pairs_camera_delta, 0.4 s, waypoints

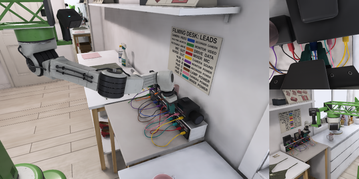R 216 119 951, 25 80 54, 35 45 -82, 18. Base. Camera 1492, -1 -88 -48

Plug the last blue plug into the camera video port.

position x=+7 y=-1 z=+2 grip=-18 | base forward=+0 left=+0 turn_left=+0.0
